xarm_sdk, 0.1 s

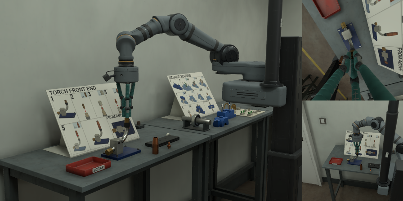R 444 448 1015, 0 0 -100, 95 32 0, 10. Base. Camera -574 1620 1306, 60 -79 -15, -80 -61 0
arm.set_servo_cartesian([443.6, 447.7, 1014.8, -179.7, 0.2, 108.8])
arm.set_gripper_position(69)
base.move(0.0, 0.0, 0.0)

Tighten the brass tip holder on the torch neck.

arm.set_servo_cartesian([443.6, 447.7, 1015.9, -179.7, 0.2, 81.3])
arm.set_gripper_position(0)
